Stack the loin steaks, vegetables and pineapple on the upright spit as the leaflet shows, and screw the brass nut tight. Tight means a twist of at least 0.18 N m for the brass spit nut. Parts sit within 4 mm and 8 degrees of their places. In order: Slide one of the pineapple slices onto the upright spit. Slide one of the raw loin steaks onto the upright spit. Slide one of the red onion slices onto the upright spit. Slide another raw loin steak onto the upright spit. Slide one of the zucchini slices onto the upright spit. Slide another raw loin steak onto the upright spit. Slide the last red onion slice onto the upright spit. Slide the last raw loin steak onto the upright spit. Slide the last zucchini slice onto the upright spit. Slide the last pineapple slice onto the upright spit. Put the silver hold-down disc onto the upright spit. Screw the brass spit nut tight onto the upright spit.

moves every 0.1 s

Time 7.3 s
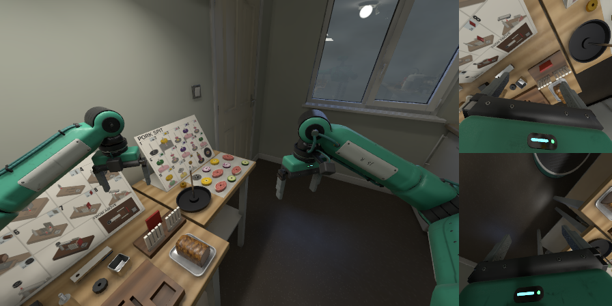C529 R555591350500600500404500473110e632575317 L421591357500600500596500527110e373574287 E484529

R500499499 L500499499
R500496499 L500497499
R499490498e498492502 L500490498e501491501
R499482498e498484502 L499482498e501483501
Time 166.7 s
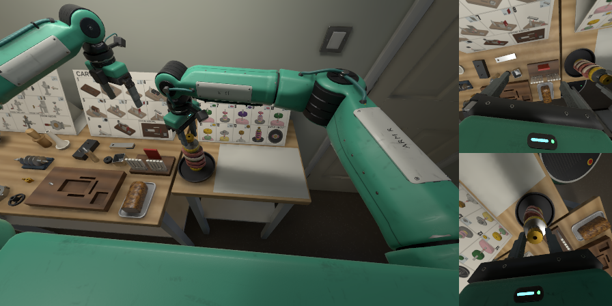C552 R468610351500600500450500414041e559553329 L413587375500600500591500459110e361553301 E505552

hold
R501499499500500500497
hold
R501499499500500500497
R501499499501500500497
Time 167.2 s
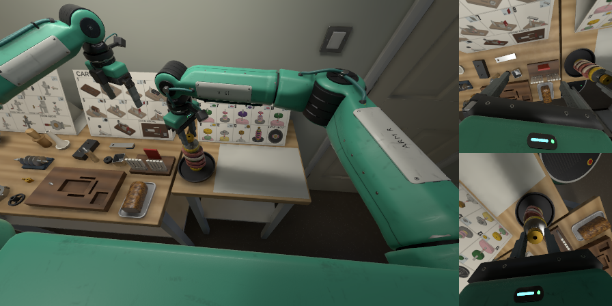C552 R467610351500600499450499414036e558553329 L413587375500600500591500459110e361553301 E505552

R501499499501500500497
R502498499500500500497
R501499499500500500497
R501499498500500500497
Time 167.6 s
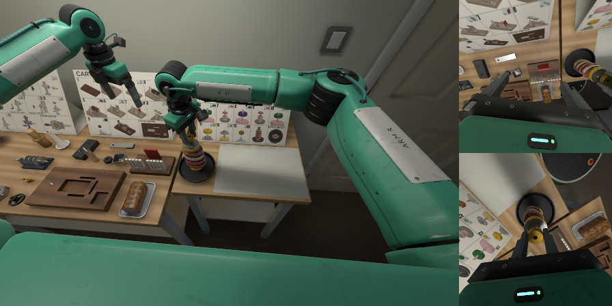C552 R468610351500600500450500414032e558553329 L413587375500600500591500459110e361554301 E505552

R501499498500500500497
R501499498500500500497
R501499498500506500497
R501499499500516500500
R501499499500528500500
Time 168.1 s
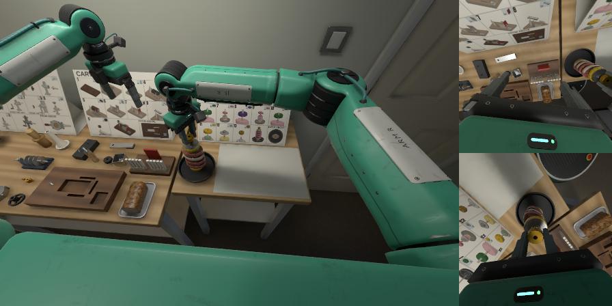C552 R468610351500600500441500420031e558553329 L413587375500600500591500459110e361553301 E505552

R501499499500540500497
R501500499500547500500
R501500499500549500500
R500500499500549500500
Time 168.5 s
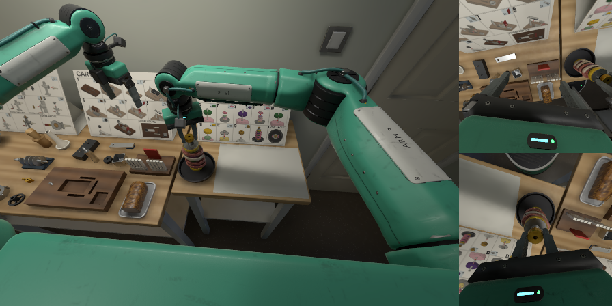C552 R468610352500600500404500473031e558553329 L413587375500600500591500459110e361554301 E505552

R500500499500549500500
R500500498500550500500
R499500498500550501500
R499500498500549501500
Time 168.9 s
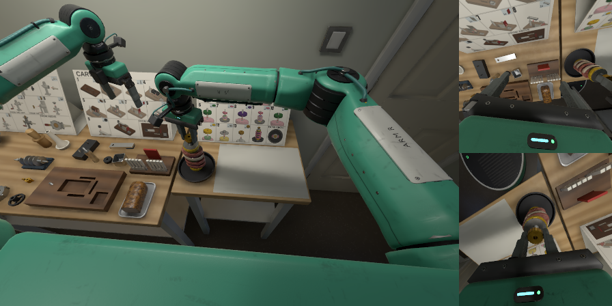C552 R468610351500600500411500545031e558552329 L413587375500600500591500459110e361554301 E505552

R500500498500549500500
R499500498500550500500
R499500499500550500500
R499500499501549501500
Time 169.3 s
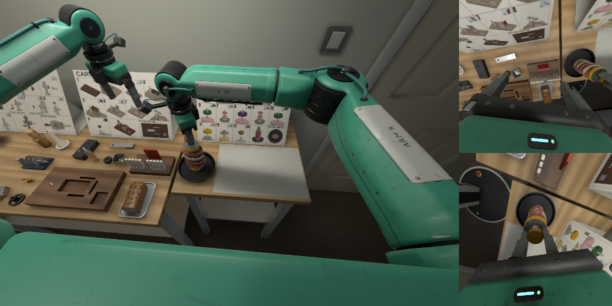C552 R468610351500600499465501594031e558552329 L413587375500600500591500459110e361554301 E505552

R500500499501549501500
R500500499500549500497
R500500499500550500500
R500499499500550500500
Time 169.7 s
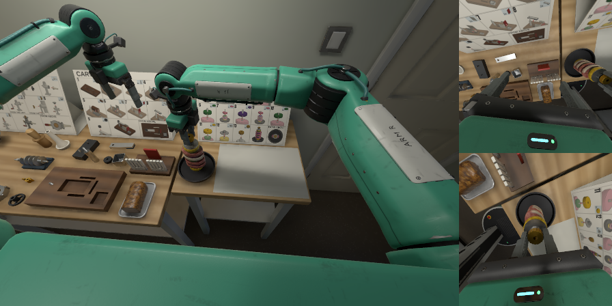C552 R468610351500600500538500593031e558551329 L413587375500600500591500459110e361554301 E505552

R500499499500549500500
R500499499501549500500
R500499499501550500497
R500499499500550501500
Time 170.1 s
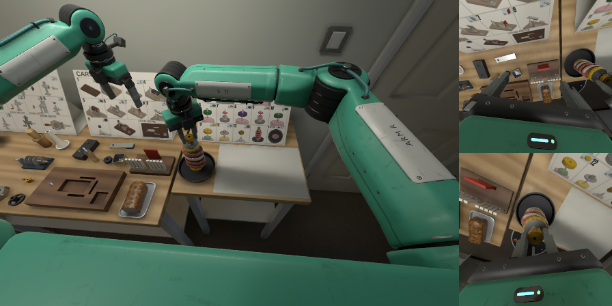C552 R468610351500600500591500542031e558550329 L413587375500600500591500459110e361554301 E505552

R500499499500549501500
R500500499500549500500
R500500499500550500500
R500500499500550500500
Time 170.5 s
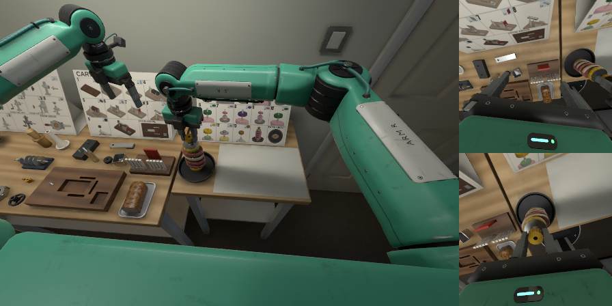C552 R468610351500600500595500470031e558549329 L413587375500600500591500459110e361554301 E505552

R500500499500549500500
R500500499500549500500
R500500499500550500500
R499500499500544500500
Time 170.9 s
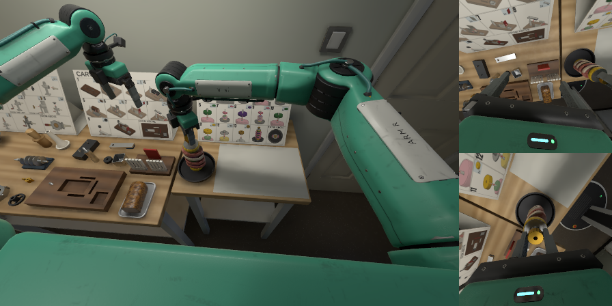C552 R468610351500600499549500413031e558548329 L413587375500600500591500459110e361554301 E505552

R499500499500534500500
R499500499501522500500
R500500499501509500497
R500500499500502501497
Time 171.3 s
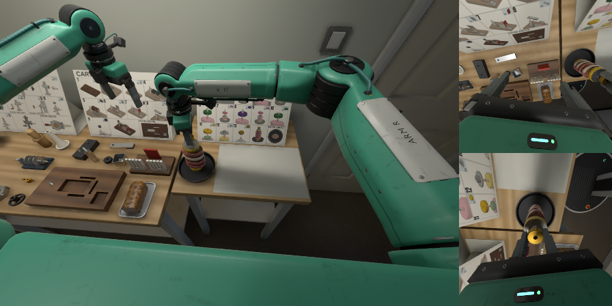C552 R467610351500600500516500401031e558547329 L413587375500600500591500459110e361554301 E505552

R500500499500500501497
hold
hold
R500500499500499500497
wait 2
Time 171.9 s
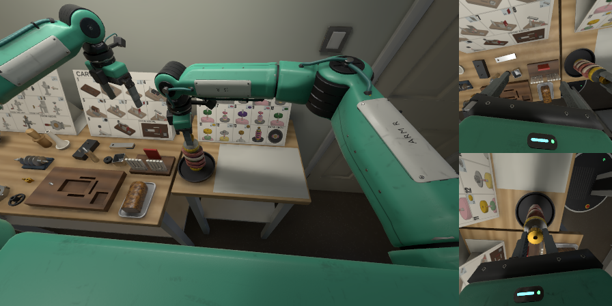C552 R467610351500600500516500401031e558547329 L413587375500600500591500459110e361554301 E505552

R501500499500500500511
hold
hold
R501499499
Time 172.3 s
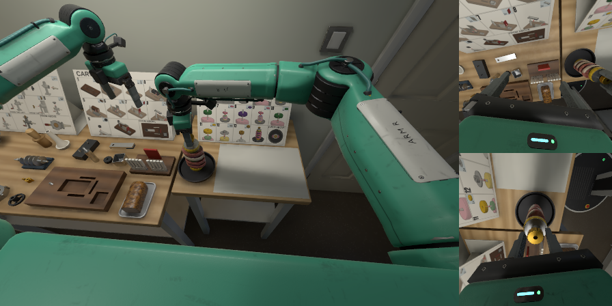C552 R467610351500600499516499401042e558547329 L413587375500600500591500459110e362554301 E505552

R501498499501493501500
R502498500501483501500
R502499499500470500500
R501499499500457500500
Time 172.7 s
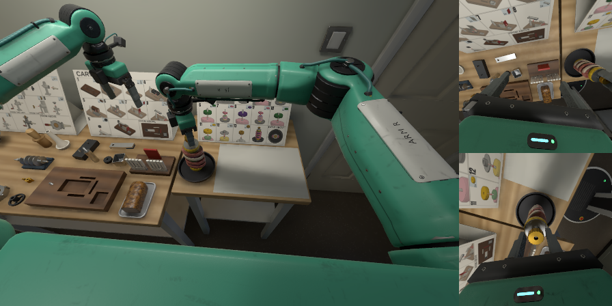C552 R468610351500600500548500412042e558548329 L413587375500600500591500459110e361553301 E505552

R500499499500450500500
R501499499500447500500
R502499498500447500500
R502499498501447500500
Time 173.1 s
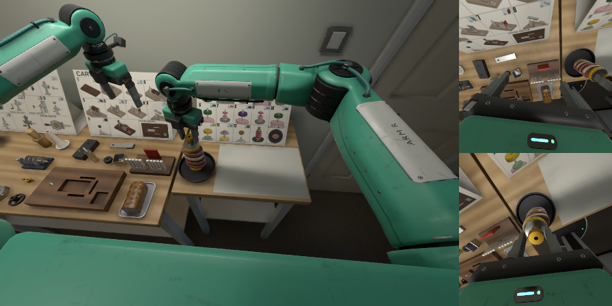C552 R468610351500600500596500472042e558549329 L413587375500600500591500459110e362553301 E505552

R502499499501447500500
R501499499500447500500
R500499498500447500500
R500499498500447501500
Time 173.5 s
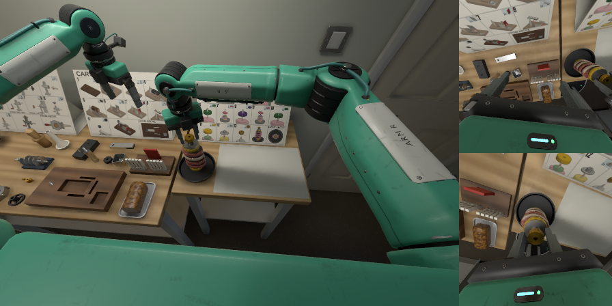C552 R468610351500600500587500549042e558550329 L413587375500600500591500459110e361553301 E505552

R501499499500447501500
R501499499500447500500
R501499498500447500500
R501499498500447500500
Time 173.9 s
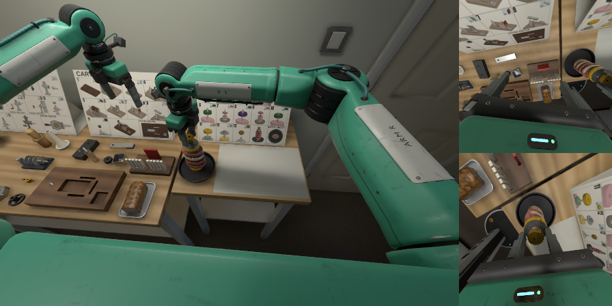C552 R467610351500600500535500594042e558551329 L413587375500600500591500459110e361553301 E505552

R501499499500447500500
R501499499500447500500
R501499499500447501500
R501499499500447501500
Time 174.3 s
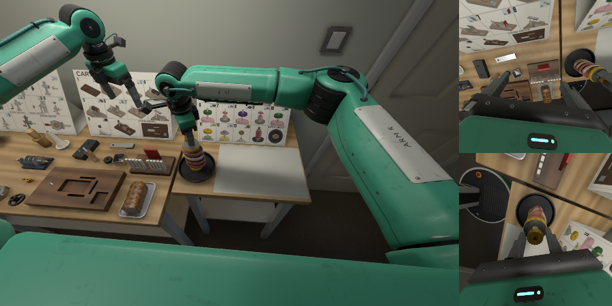C552 R468610351500600499448500586042e558552329 L413587375500600500591500459110e362553301 E505552

R501499499501447500500
R501499499501447500500
R501499499500447500500
R501499499500447500500
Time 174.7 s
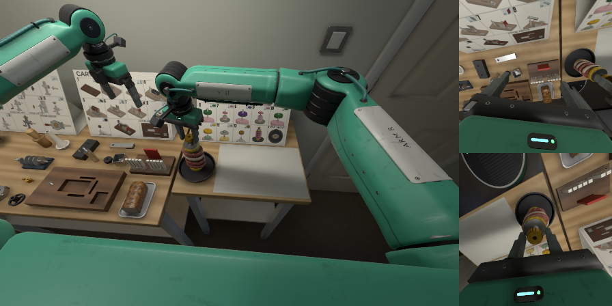C552 R468610352500600500403500523042e558552329 L413587375500600500591500459110e361553301 E505552

R501499498500447500500
R501499498500447500500
R501499499500447500500
R501499499500447500500
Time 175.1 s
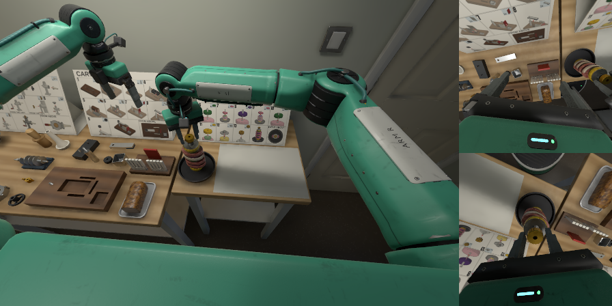C552 R468610351500600500416500446042e558553329 L413587375500600500591500459110e361553301 E505552

R501499498500453500500
R501498498500464500500
R501498499500477500500
R501499499500490500500
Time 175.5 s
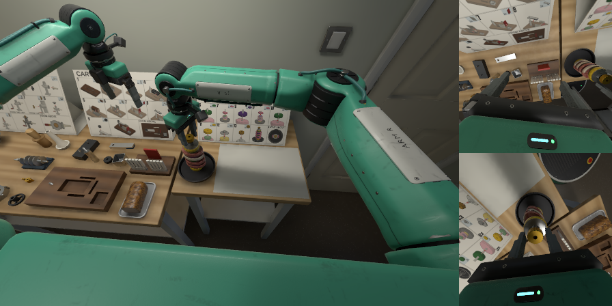C552 R468610351500600499450500414042e558553329 L413587375500600500591500459110e361553301 E505552

hold
hold
hold
R501499499501500500497
hold
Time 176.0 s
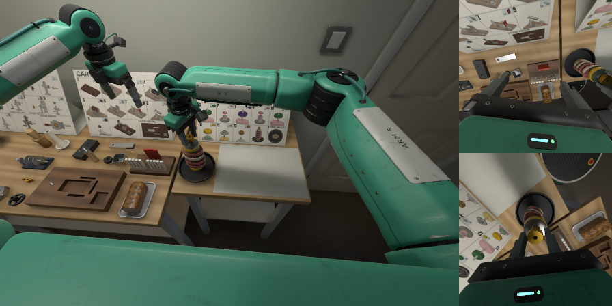C552 R467610351500600500450500413039e558553329 L413587375500600500591500459110e361553301 E505552

R501499499500500500497
hold
R501499499500500501497
hold
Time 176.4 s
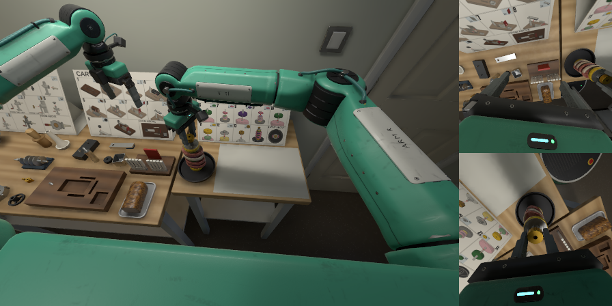C552 R467610351500600500450500413033e558553329 L413587375500600500591500459110e362553301 E505552

R501499498500500500497
R501499498
R501499499500500500497
hold
R501499499500506500497
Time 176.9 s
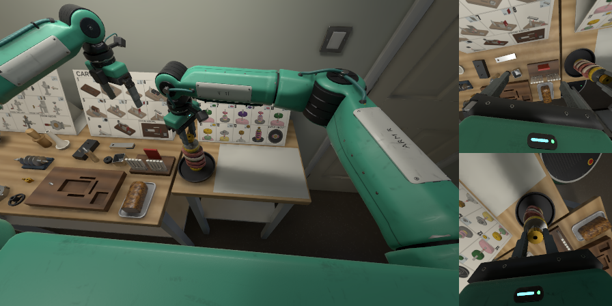C552 R467610351500600500450500413031e558553329 L413587375500600500591500459110e361554301 E505552

R501499498500516500500
R501499498500528500500
R501499498500540500500
R501499499500547500500
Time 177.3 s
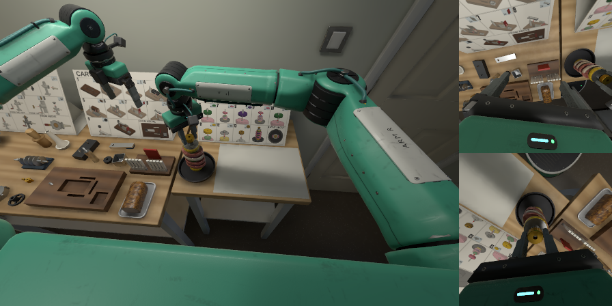C552 R468610351500600500420500440031e558553329 L413587375500600500591500459110e361553301 E505552

R501499499500549500500
R501499499500549500500
R500499498500549500500
R500499498500550500500
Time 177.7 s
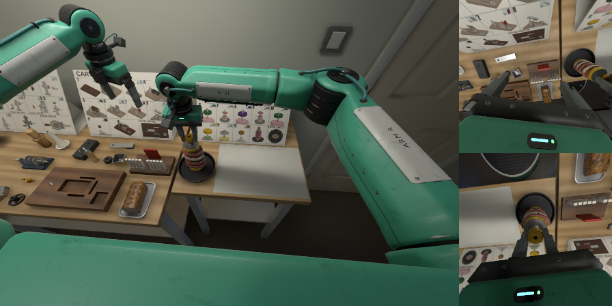C552 R468610352500600500400500509031e558553329 L413587375500600500591500459110e361553301 E505552

R500499498500550500500
R500499498500549500500
R500499498500549500500
R500499498500550500500
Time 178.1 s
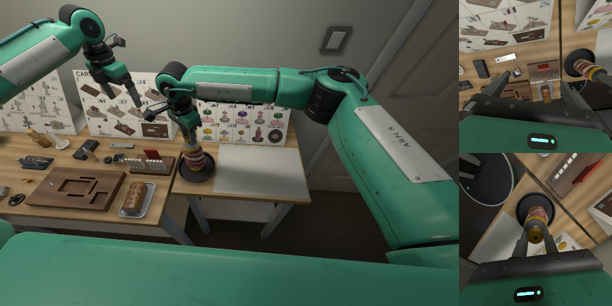C552 R468610351500600500433500574031e558552329 L413587375500600500591500459110e361554301 E505552

R499499499500550500500
R499499499500549500500
R499500499500549500500
R499500500501550500497
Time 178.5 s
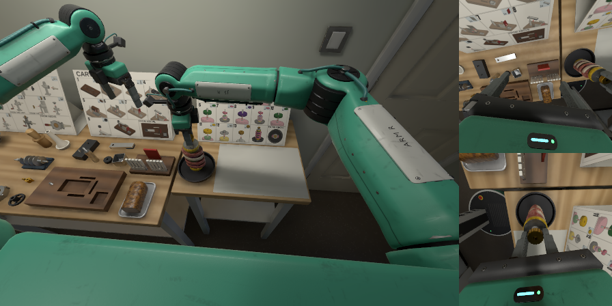C552 R467610351500600499501501600031e558551329 L413587375500600500591500459110e361554301 E505552

R500500500501550500497
R501500500500549501497
R501500499500549501497
R500499499500550500500
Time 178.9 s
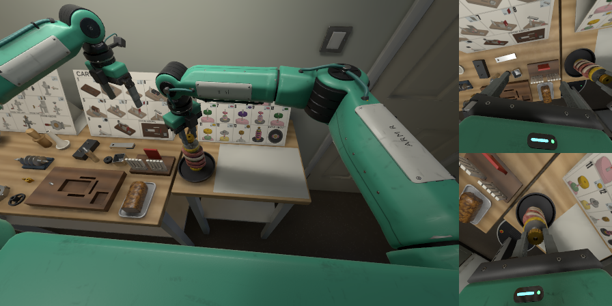C552 R468610352500600500569501573031e558551329 L413587375500600500591500459110e361554301 E505552

R500499499500550500497
R500499499500549500500
R500499499500549500500
R500499499500550500500
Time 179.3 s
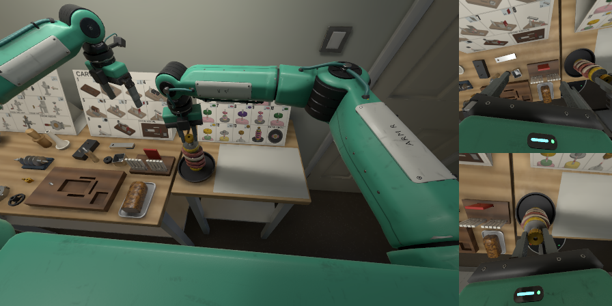C552 R467610352500600499600500507031e558550329 L413587375500600500591500459110e361554301 E505552

R500499498501550500497
R499499498500549500500
R499500499500549500500e496502500
R499500499500550500500
